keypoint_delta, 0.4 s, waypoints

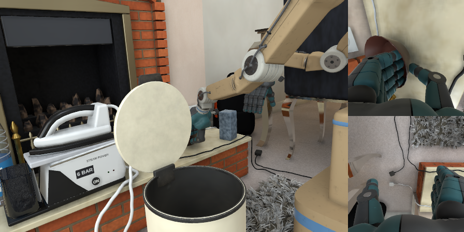R 464 290 1328, 0 100 0, -80 0 -60, 156, tips 0 -96 181, 43 93 184, 14 93 184, -14 93 184, -43 93 184. L 58 397 1187, -29 85 44, 47 53 -71, 11, tips 0 20 179, 43 -17 182, 14 -17 182, -14 -17 182, -43 -17 182. Camera 443, -2 23 97, 100 7 0

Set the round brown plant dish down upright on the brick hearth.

R500500500 L500502500501503496497498502t500501500i500499500m500499500r500499500l500499500
